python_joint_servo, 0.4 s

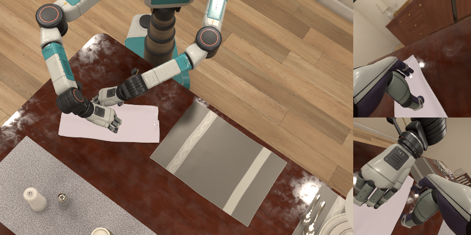R joints 85 60 -81 73 120 -73 -71, 574 -327 116, 1 1 -100, 21 98 1, 68, tips 15 6 122, 21 88 123, 4 89 123, -13 90 120, -28 90 104. L joints 86 -15 -94 55 106 -53 -40, 471 -306 65, 0 0 -100, 20 98 0, 68, tips 15 -6 122, 21 -89 123, 4 -89 123, -12 -89 120, -28 -90 104. Torso joints 320. Camera 1191 -333 1557, -38 18 -91, 17 98 12
right.servo_j([1.484, 1.040, -1.410, 1.273, 2.097, -1.274, -1.240])
right.gripper.move(0.068)
right.move_thumb(0.015, 0.006, 0.122)
right.move_index(0.021, 0.088, 0.123)
right.move_middle(0.004, 0.089, 0.123)
right.move_ring(-0.013, 0.090, 0.120)
right.move_little(-0.028, 0.090, 0.104)
left.servo_j([1.502, -0.255, -1.633, 0.958, 1.843, -0.925, -0.703])
left.gripper.move(0.068)
left.move_thumb(0.015, -0.006, 0.122)
left.move_index(0.021, -0.089, 0.123)
left.move_middle(0.004, -0.089, 0.123)
left.move_ring(-0.012, -0.089, 0.120)
left.move_little(-0.028, -0.090, 0.104)
torso.move(0.320)

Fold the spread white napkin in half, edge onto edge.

right.servo_j([1.398, 1.021, -1.402, 1.243, 2.091, -1.217, -1.299])
right.move_index(0.021, 0.089, 0.123)
left.servo_j([1.472, -0.259, -1.641, 0.946, 1.826, -0.911, -0.717])
left.move_index(0.021, -0.088, 0.123)
left.move_ring(-0.012, -0.090, 0.120)
